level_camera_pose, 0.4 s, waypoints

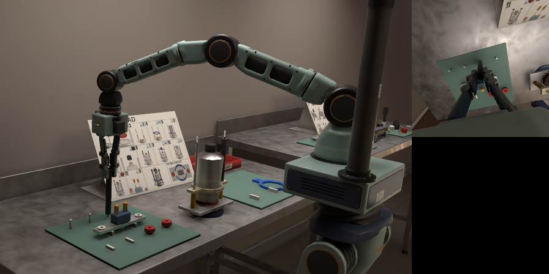R -269 467 1499, 0 100 0, 64 0 77, 17. Base. Camera 619, 1 22 98, 100 -7 0
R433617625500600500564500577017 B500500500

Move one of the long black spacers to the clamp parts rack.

R433619625500600500564500577009
